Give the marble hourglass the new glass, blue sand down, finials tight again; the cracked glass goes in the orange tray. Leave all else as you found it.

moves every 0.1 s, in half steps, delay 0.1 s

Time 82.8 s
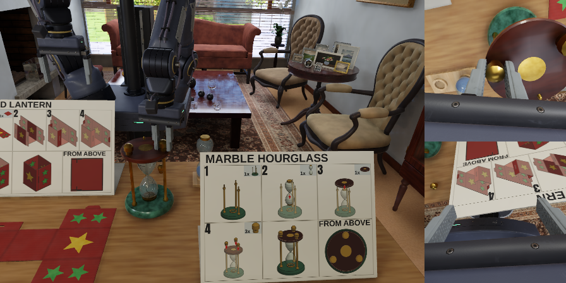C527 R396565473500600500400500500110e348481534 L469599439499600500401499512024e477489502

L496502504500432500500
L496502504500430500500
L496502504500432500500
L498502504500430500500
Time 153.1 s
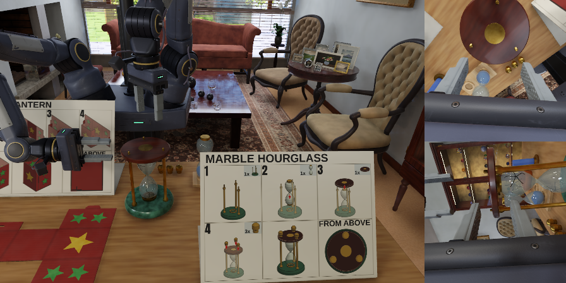C527 R432602440600501509499600500040e339537469 L460577446500600501427499569071e473481519

R536500507
R534500505500500500492
R534500505
R534502505500500500494
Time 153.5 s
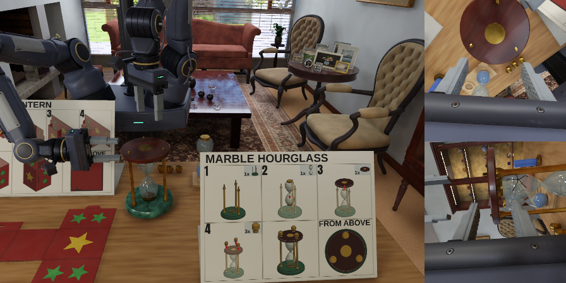C527 R439602441600500509500600500036e342539468 L460577446500600501427499569071e473481519

R532502505
R532500505e532514487
R520500503
hold
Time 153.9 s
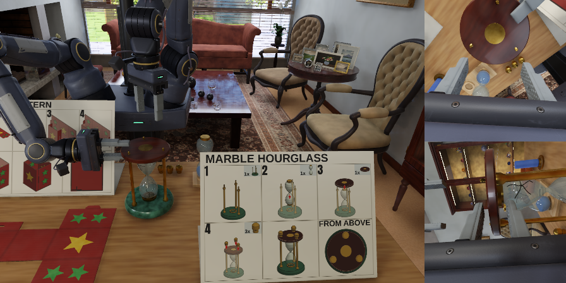C527 R446602441600500509500600500030e347540466 L460577446500600501427499569071e473481519

hold
hold
hold
R498500504
R498500504500500500470
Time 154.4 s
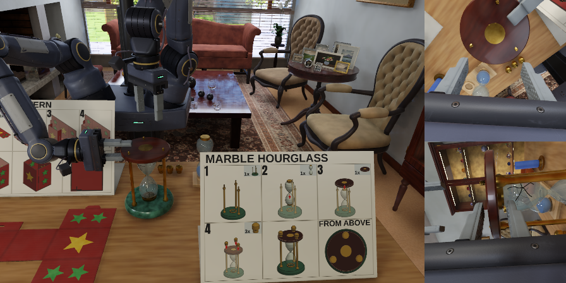C527 R447602441600500509500600500030e348540466 L460577446500600501427499569071e473481519

R500500504
hold
hold
R500502504
